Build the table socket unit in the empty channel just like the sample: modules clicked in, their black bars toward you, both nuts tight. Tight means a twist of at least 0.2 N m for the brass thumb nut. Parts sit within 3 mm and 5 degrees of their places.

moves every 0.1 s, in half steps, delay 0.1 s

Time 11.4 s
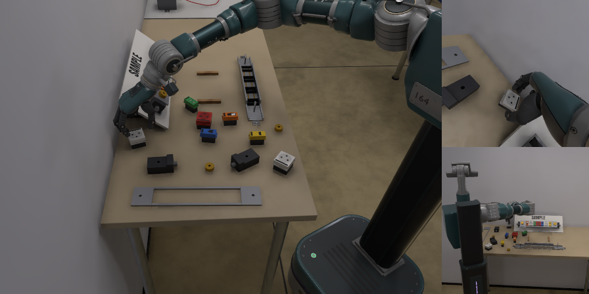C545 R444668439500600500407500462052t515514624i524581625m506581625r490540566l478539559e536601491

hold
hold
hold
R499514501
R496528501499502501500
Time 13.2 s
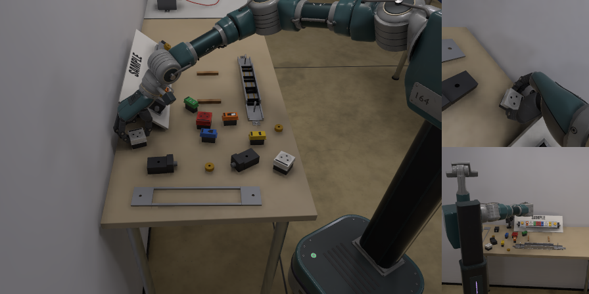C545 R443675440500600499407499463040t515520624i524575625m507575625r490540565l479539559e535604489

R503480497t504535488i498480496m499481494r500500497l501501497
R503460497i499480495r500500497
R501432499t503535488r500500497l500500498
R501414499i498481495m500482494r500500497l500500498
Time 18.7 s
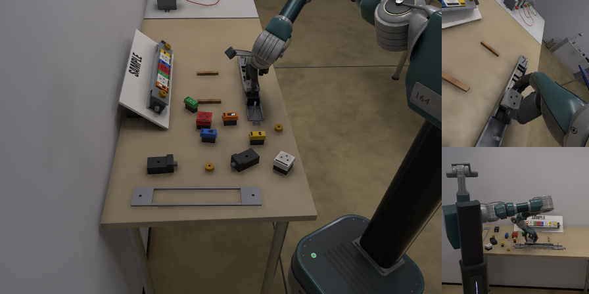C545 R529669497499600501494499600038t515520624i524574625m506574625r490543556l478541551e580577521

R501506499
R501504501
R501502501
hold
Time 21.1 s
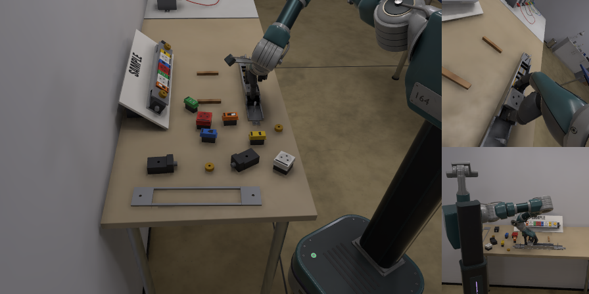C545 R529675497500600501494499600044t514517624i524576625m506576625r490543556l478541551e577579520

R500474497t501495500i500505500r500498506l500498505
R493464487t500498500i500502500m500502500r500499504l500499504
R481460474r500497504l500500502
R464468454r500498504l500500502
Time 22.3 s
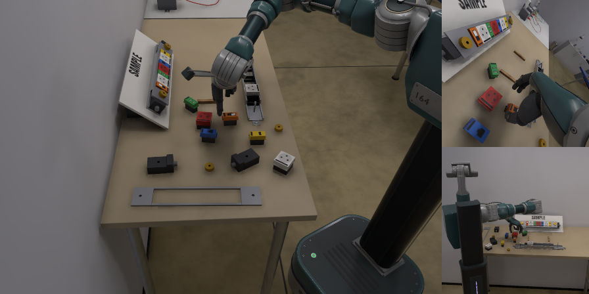C545 R500665462500600501492499600055t515512624i524582625m506581625r490540566l479539559e545594501

R423496402
R421496401499498501500
R423496399
R426496402
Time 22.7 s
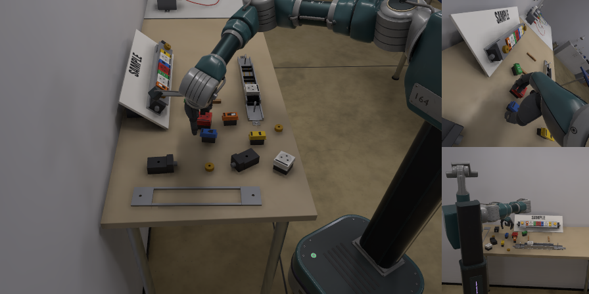C545 R482665440500600501492499600055t515512624i524582625m506581625r490540566l478539559e529599481

R428498408
R441504424499498501500
R454508441
R471512464
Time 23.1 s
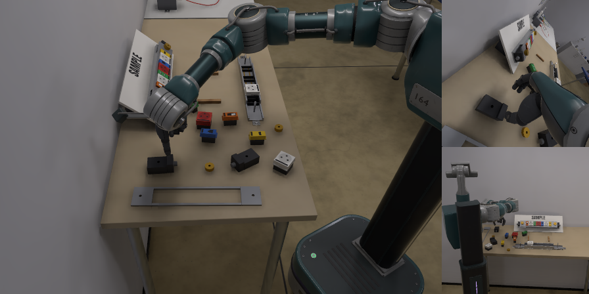C545 R466665421501600500491500600055t515512624i524582625m506581625r490540566l478539559e521601458

R488516481
R497512494
R501504499
hold
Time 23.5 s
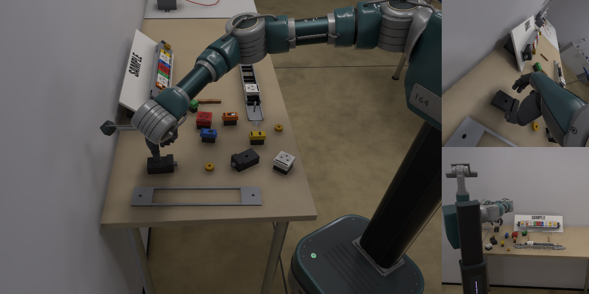C545 R462668416500600500491500600055t515512624i524582625m506581625r490540566l478539559e520603450

hold
hold
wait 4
R504510501t500498500i500502500m500502500
R504522501
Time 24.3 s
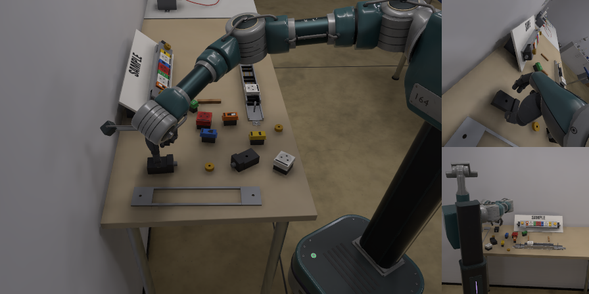C545 R462668416500600500491500600055t515512624i524582625m506581625r490540566l478539559e520603450

R501534501
R501540501
R503534500
R504520501
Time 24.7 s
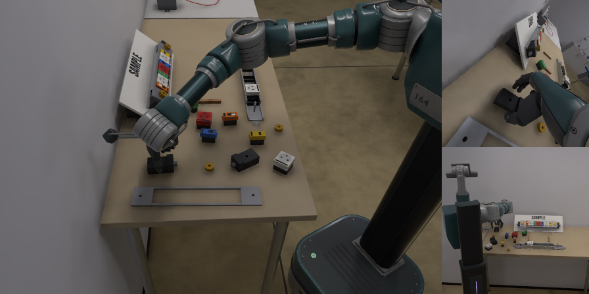C545 R462675416500600500491500600058t515510624i524583625m506583625r490540566l478539559e520606449

R503508500
R503502500
hold
hold
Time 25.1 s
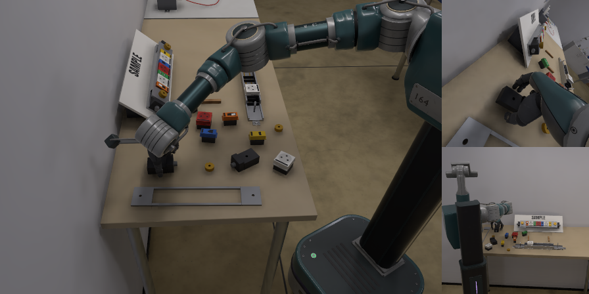C545 R462678416500600500491500600058t515510624i524583625m506583625r490540566l478539559e520607448

Rt500504500i500497500m500497500
Rt500509500i500491500m500492500
Rt500512500i500488500m500488500
Rt500511500i500488500m500488500
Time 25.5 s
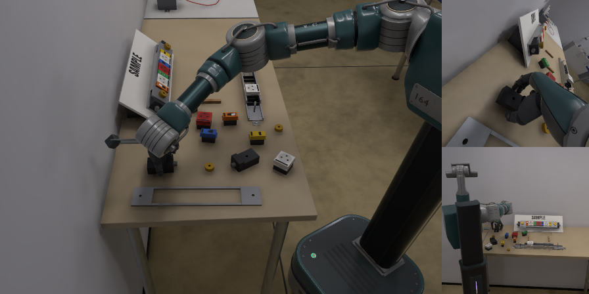C545 R462678416500600500491500600047t515516624i524578625m506578625r490540566l478539559e520608448

Rt500502500i500499500m500499500
Rt501513497i499495499m500495498r500500498l500500499
Rt503528492i498489497m500489496r500500497l501500497
Rt504534488i498483496m499484494r500500497
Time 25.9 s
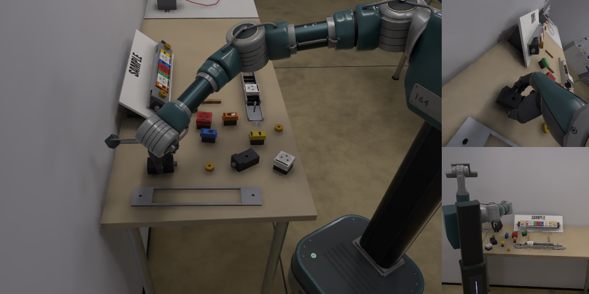C545 R462678416500600500491500600036t515522624i524573625m506573625r490540565l478539559e520607448

R503494500t503532489r500500497l501501497
R503480500t503534488i498480495m499481493r500500497
R501464501r500500497l500500498
R504448501500502500500r500500497l500500498
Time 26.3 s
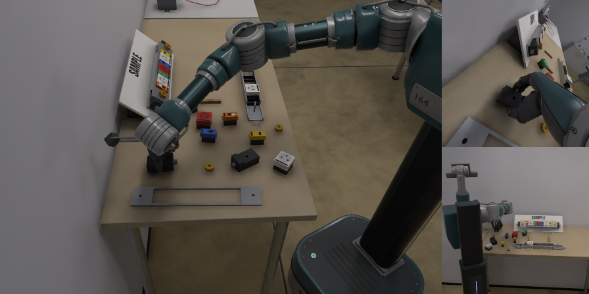C545 R462676416500600500491500600034t515523624i523572625m506572625r490540561l479540555e520607449

R510440504500504500500t503534488i499482495m500483494l500500498
R521446513500510500500t503533488m500484494r500501497l500501498
R535460528500520500500t502532489i499483496m500485495l500501498e499468531
R551472548500536500500t502530490i498484496e502460542
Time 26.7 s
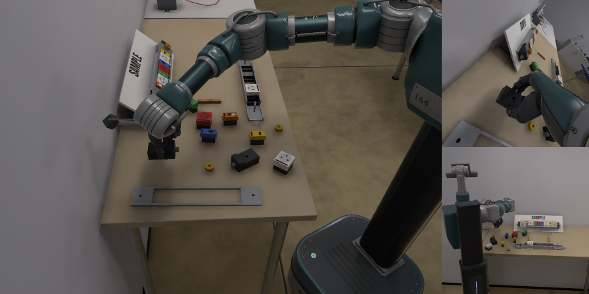C545 R465665418500600500496500600034t515523624i524571625m506571625r490541558l479541552e520602453

R568480562501548499500r499501499l500501499e510456560
R585490577501556499500t503529491i498485496m499485495e516458571
R597494584499562499500t503528491m499486495r500502499e524454583
R602496585499566499500e532454588
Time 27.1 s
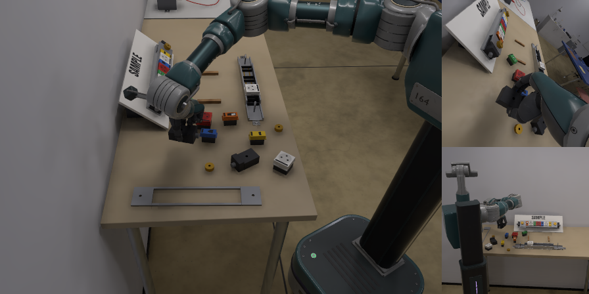C545 R480661433499600500532500595034t515523624i523572625m506572625r490542556l478542551e522593466

R602500583500566497500r500501499e541474589
R602502580500566497500e552496594
R599502580500566497500e563502597
R599502583500566497500
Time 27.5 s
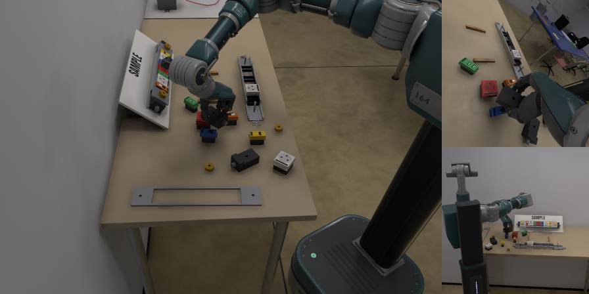C545 R502661450499600500572500569034t515523624i523572625m506572625r490543556l478542551e531587486

R599500583499564499500
R593500577500562500500
R585500571501556499500
R570504558500546497500
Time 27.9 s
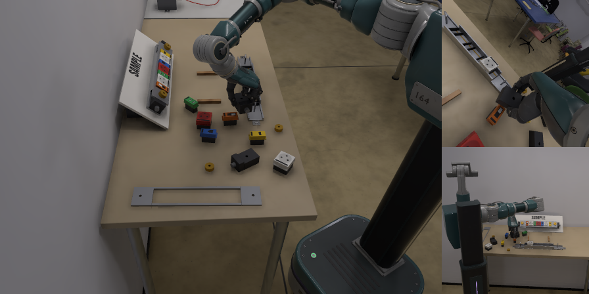C545 R522662467499600500596501529034t515523624i523572625m506572625r490543556l478542551e551588507

R553508546499536499500
R532512530500522500500
R517514517501512499500
R507508504
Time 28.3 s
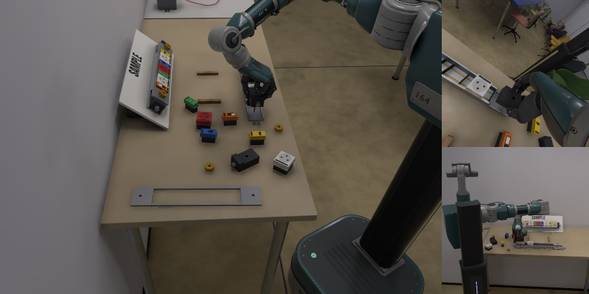C545 R532664476500600500600500507034t515523624i523572625m506572625r490543556l478542551e566588516

R503502500500500500500
hold
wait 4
R501500499
R500502500501500499500
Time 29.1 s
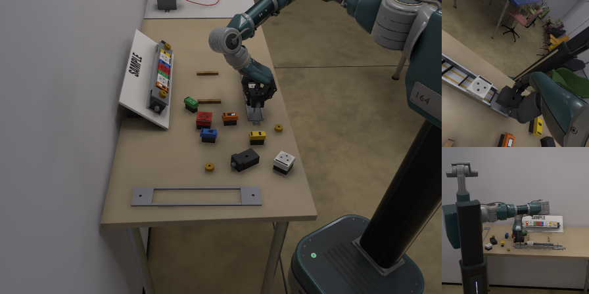C545 R532665476500600500600500506034t515523624i523572625m506572625r490543556l478542551e566588516

R500504500503500497500
R500506500t502528491
R503506500
R503508500
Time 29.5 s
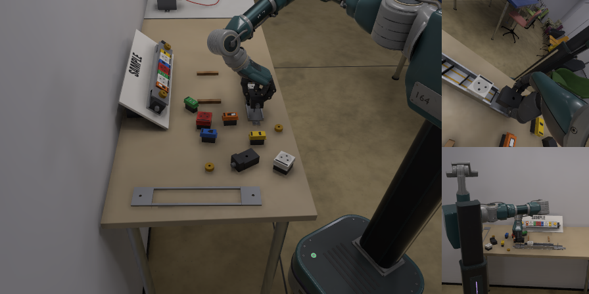C545 R531666477502600501600498506034t515523624i523572625m506572625r490543556l478542551e565588515

R503510500
R501510499
R501510499
R501510499
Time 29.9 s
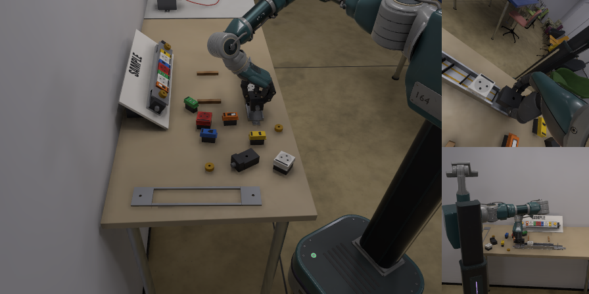C545 R532668477502600501600498506034t514523624i523572625m506572625r490543556l478542551e564588515

R501510499
R501510499
R503510500
R503510500
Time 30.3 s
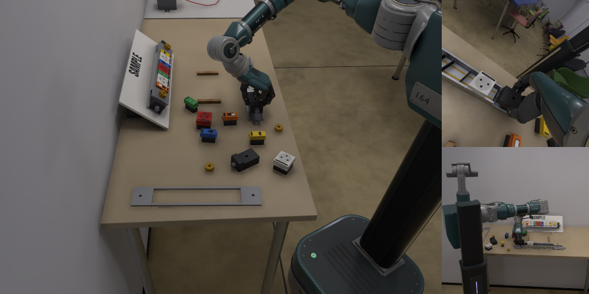C545 R531671477502600501600498506034t514523624i523572625m506572625r490543556l478542551e563588514

R501510499
R501510499
R503510500
R501508499
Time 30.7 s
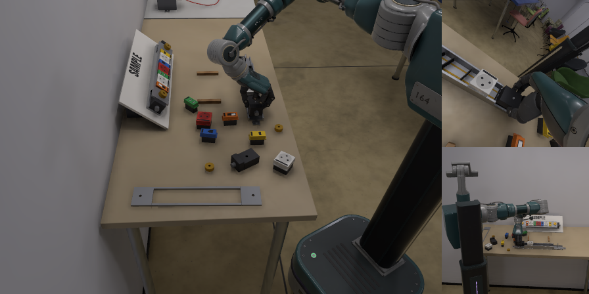C545 R531673477502600501600498506034t514523624i523572625m506572625r490543556l478542551e562588514

R501506499
R501504499501498501500
R500502500
hold
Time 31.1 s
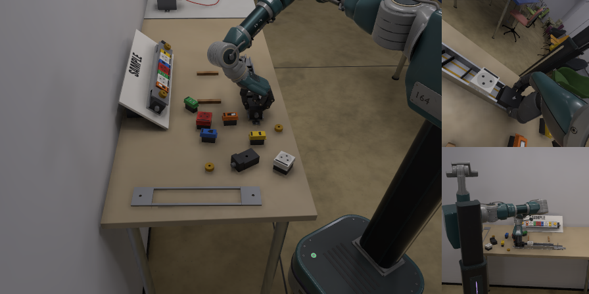C545 R531675477501600501600499506034t515523624i523572625m506572625r490543556l478542551e561589513

R503500500500502500500
R506500500
R506500500500504500500
R506500500
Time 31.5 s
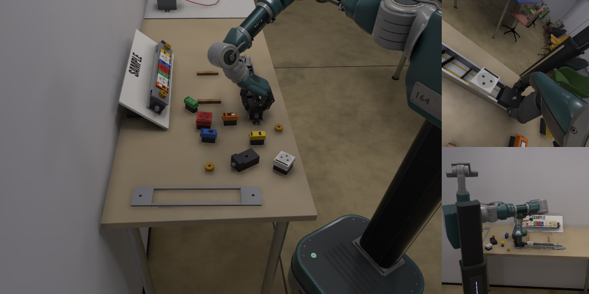C545 R531675477501600502600499506034t514523624i523572625m506572625r490543556l478542551e561589513

R504500499
R501500499
R501502499500498500500
R501504499
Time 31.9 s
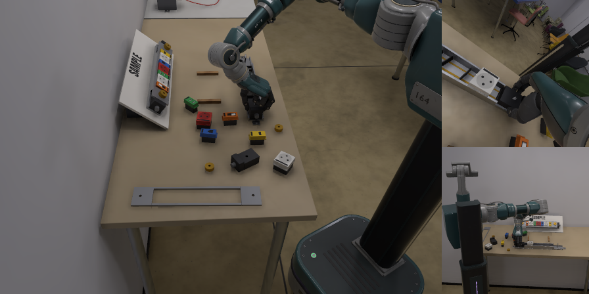C545 R532676477501600502600499504034t514522624i523571625m506572625r490543556l478542551e561589513

R501506499
R501506499
hold
R501504499t503529491i499484496
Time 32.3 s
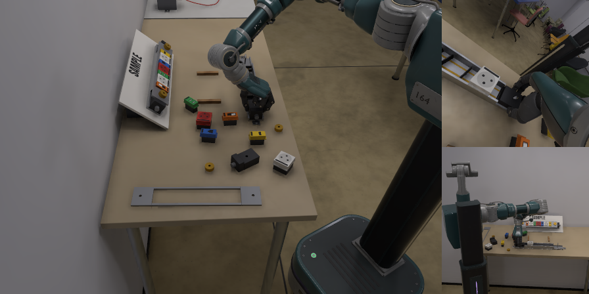C545 R532677477501600502600499505034t514523624i523571625m506572625r490543556l478542551e560589513

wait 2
Rt501519496i499490498m500491498
Rt500503500i500498500m500498500
R500502500t500499500i500501500m500501500
Rt500499500i500502500m500502500
R500500500t500499500i500502500m500502500
R503496500t500498500i500502500m500502500
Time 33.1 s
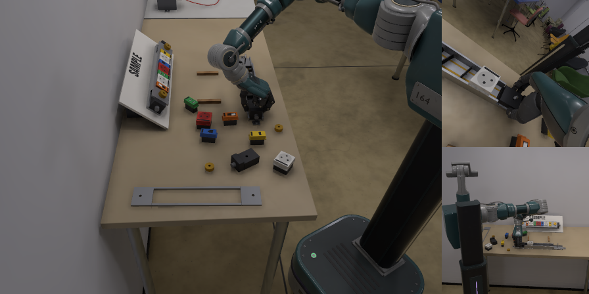C545 R531677477501600501600498505039t514520624i524574625m506574625r490543556l478542551e560589513

R503482500t500492500i500507500m500508500r500499502l500499502
R503468497t501489500i500511500m500512500r500499503l501498503
R503456489i500508500m500508500r500500505l501498506
R503452477t501496500r500500505l500500504
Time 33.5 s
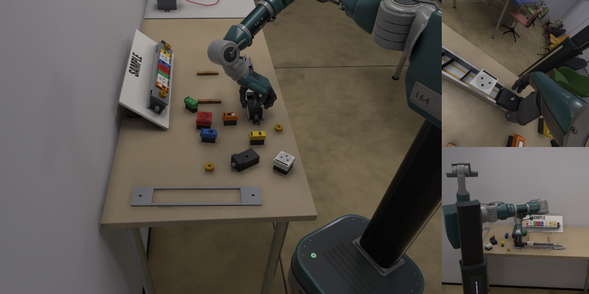C545 R531672476501600501600499505057t515511624i524583626m506583625r490542558l478540553e562588514

R502458451499500501500r500499503l500500503
R502472424r500500502l500500502
R501486400r500500502
R501494388r500500502
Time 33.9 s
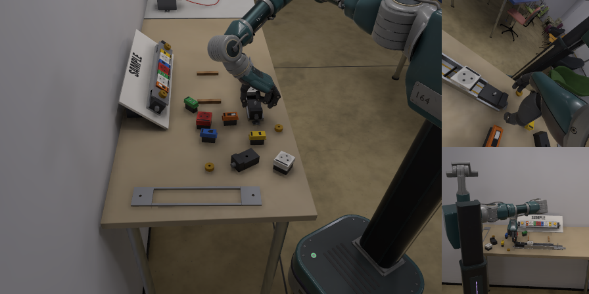C545 R531665464501600501600499505060t515509624i524584625m506585625r490541563l478540558e560588513

R503500400499500501500r500500502l500500501
R503508422r500499501e451500461
R504514452r500499501e465496472
R502516476r500499501l501499501
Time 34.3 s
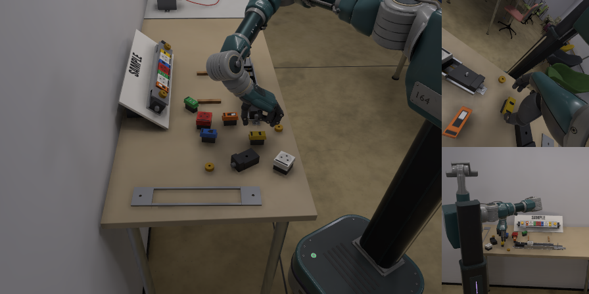C545 R531666445500600501600500505060t515509624i524584625m506585625r490541565l478540559e547589503

R500510492
hold
R503500500
hold
hold
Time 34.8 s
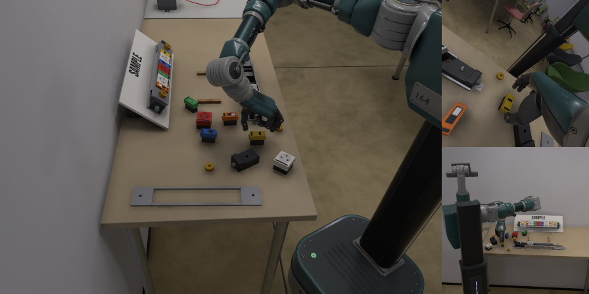C545 R531668443500600500600500505060t515509624i524584625m506585625r490540566l479539560e544589501

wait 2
R501514499
R500528497
R500530497
R501524499
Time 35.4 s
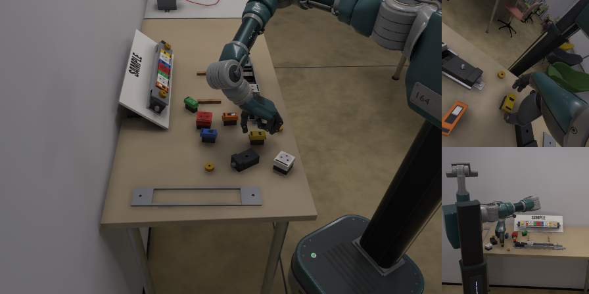C545 R531671443500600500600500505060t515509624i524584625m506585625r490540566l479539560e543590500

R503514500
hold
hold
hold
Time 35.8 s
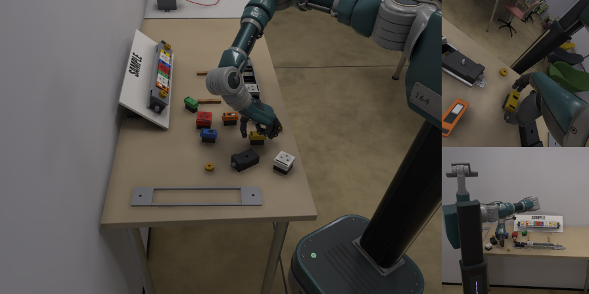C545 R531674443500600500600500505060t515509624i524584625m506585625r490540566l479539560e542590499

Rt500506500i500495500m500495500
Rt500511500i500489500m500489500
Rt500512500i500488500m500488500
Rt500506500i500497500m500493500
Rt500509498i499496499m500497499r500500499l500500499
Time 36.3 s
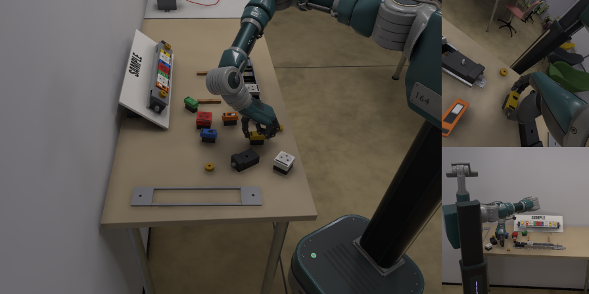C545 R531674443500600500600500505042t515517625i524575626m506575625r490540566l479539560e542590499

Rt502523495i498490498m500492497r500500497l500500497
Rt503535489i498483496m500485495
Ri498482496m500484495r500500497l501500497
R501490499t503535488i498479495m499481494r500500497l501501497
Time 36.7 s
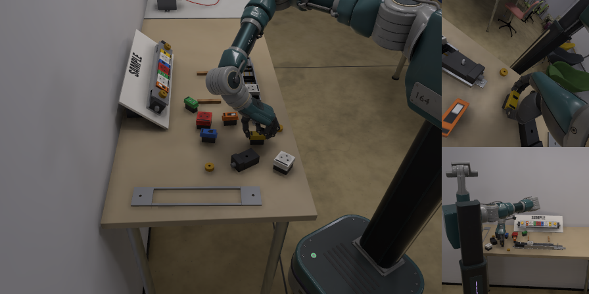C545 R531674443500600500600500505039t515521624i524575625m506575625r490540563l479539557e542590499

R500472500
R500456503500502500500r500500497l500500498
R501444504500504500500i499480495l500500498
R503444511500514500500t503534489i499481495m500482494r500501497l500500498
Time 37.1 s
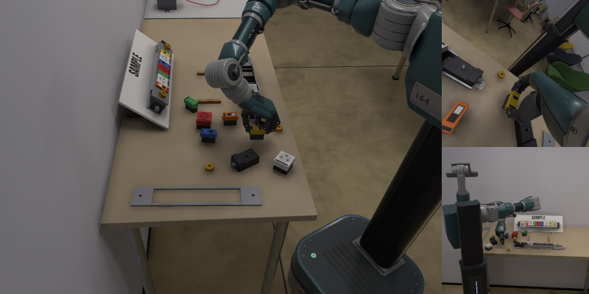C545 R531668443500600500600500504039t515520624i523574625m506574625r490540560l479540554e544589501

R502456526500528500500t503532490i498482496m500483495l500501498
R502470545500544500500t503531491i498483496m500484495
R503482564500558500500t503529491i498484496r499501499l500501499
R503492575500568500500t503528492m499485495l500501499
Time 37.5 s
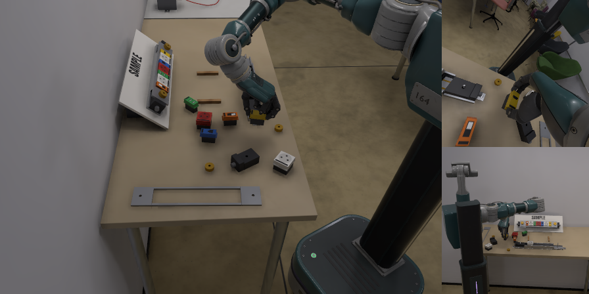C545 R531659450500600500598500479039t515520624i524574625m507575625r491541557l479541552e553588508

R501498579500574500500t503527492i498485496r499501499
R500500581500576500500i499485497r500501499e602508543
R501498582500576500500i499485497m500486496r500502499e604510536
R501498582500576500500t503529491m500485495e601512527
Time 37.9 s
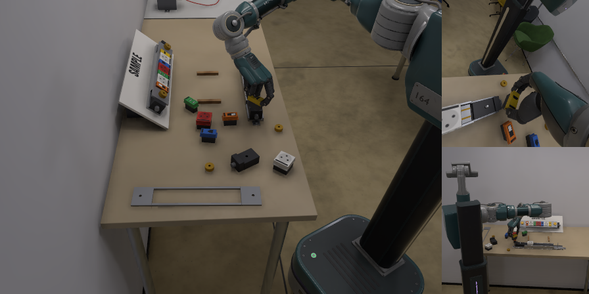C545 R530659468500600500572500431039t515520624i524574625m506574625r490542556l478541551e574589519

R500500581501576501500t503530491i498484496
R498502579501576501500
R500500581501576499500e579502507
R498498579500576500500e578506503
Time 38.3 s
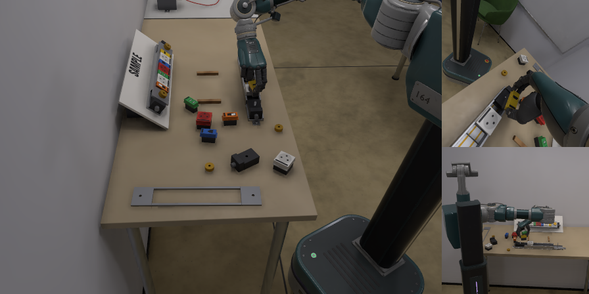C545 R530659485500600500522500403039t515520624i524574625m507574625r490543556l478541551e595590524

R497498578501576501500e574506499
R497500578501576501500e561500497
R496502579500576500500e554496495
R496500582500576500500e550496494
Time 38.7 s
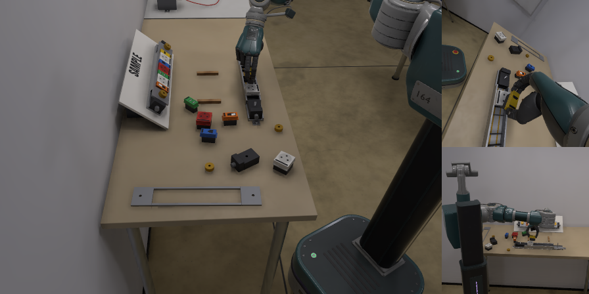C545 R529659503500600500466500406039t515520624i524574625m507574625r490543556l478541551e611590524

R494498581501576501500e545492492
R497498581503576500500e535488494
R497498581503576500500e531482495
R497502578501574501500
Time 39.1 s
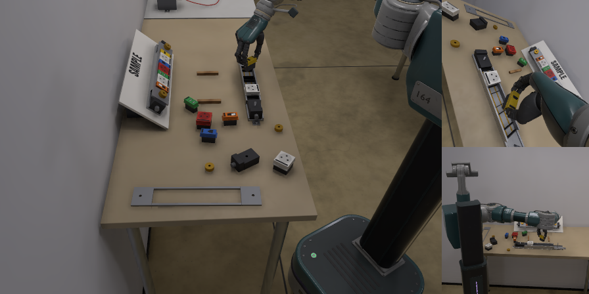C545 R528659521501600500420500440039t515520624i524574625m507574625r490543556l478541551e621588522

R496506571501568501500
R496512559501558501500
R496516545501546501500
R497520528501530499500e486490503
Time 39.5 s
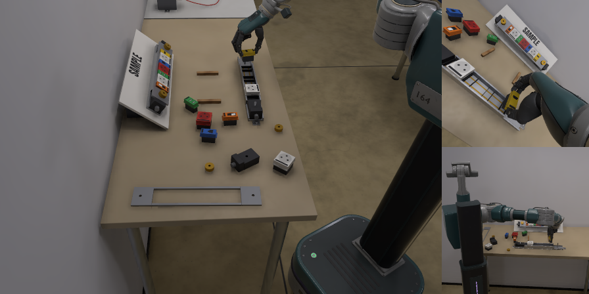C545 R528661536499600499401499484039t515520624i524574625m507574625r490543556l478541551e624581521

R498524513501514499500
R499520501
R500508497501502501500
hold
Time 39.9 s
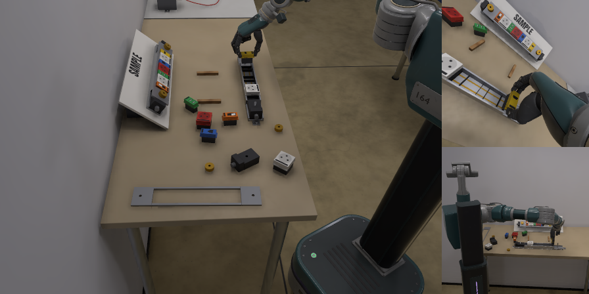C545 R527665540500600499400500494039t515520624i524574625m507574625r490543556l478541551e622580522

R500498497501500499500
hold
hold
hold
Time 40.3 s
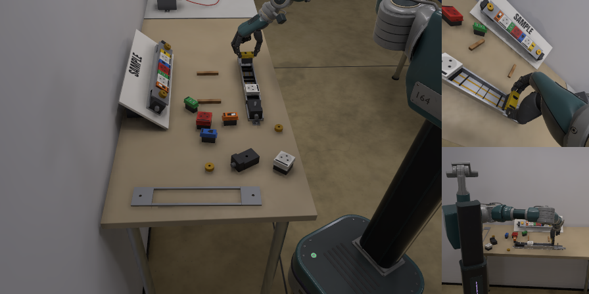C545 R527665540500600500400500494039t515520624i524574625m507574625r490543556l478541551e622580522

hold
hold
R499500496
R496500496
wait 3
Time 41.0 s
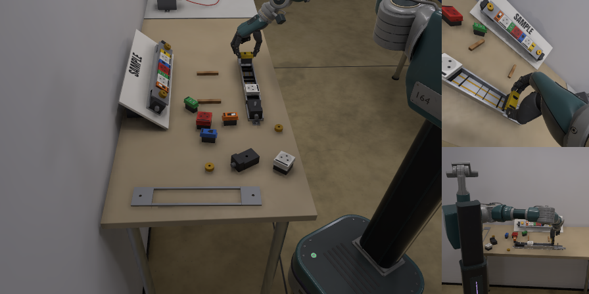C545 R527665539500600500400500494039t515520624i524574625m507574625r490543556l478541551e621579522

R500500494500500503500t504530491m499484494
R500500492500502506500
R502502493
R501506496
R500510497t502531490
